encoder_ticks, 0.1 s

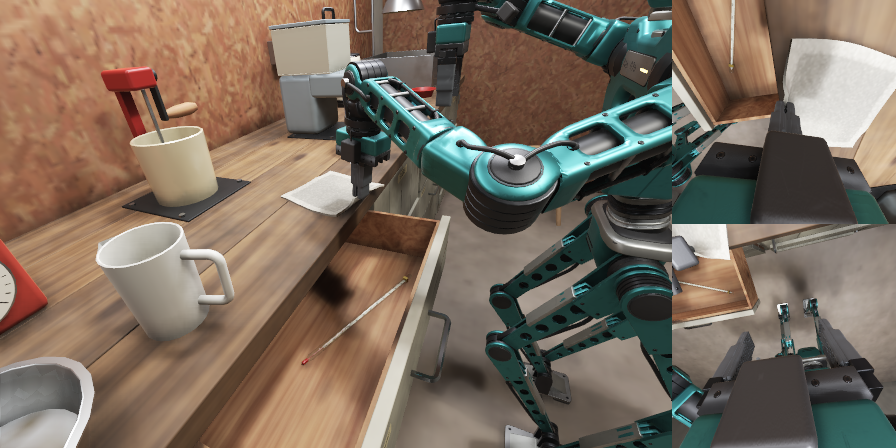R joints 113 0 -85 76 -69 100 -101, 403 72 337, 0 0 -100, 0 -100 0, 94. L joints 69 39 -53 85 68 -106 110, 534 244 184, 9 -2 -100, 95 -29 9, 2. Torso joints 142. Camera 311 781 462, 40 -75 -52, -90 -43 -8
3331,2052,1082,2917,1265,3185,898,94,2831,2487,1449,3021,2823,837,3301,2,142

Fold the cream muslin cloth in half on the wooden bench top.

3332,2052,1083,2917,1265,3185,898,94,2848,2524,1401,3100,2875,849,3415,0,141
